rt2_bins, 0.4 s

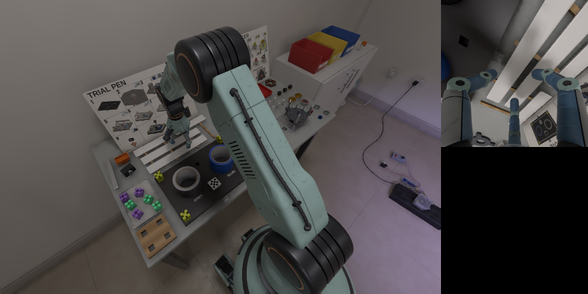R 539 -30 71, -1 0 -100, 100 3 -1, 68, tips 0 -42 147, 36 21 146, -36 21 146. Base. Camera 30 164 710, 46 -38 -80, -63 -78 0

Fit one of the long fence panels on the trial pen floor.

0 129 131 115 128 128 123 133 128 128 128 128 128 128 128 128 128 128 128 128
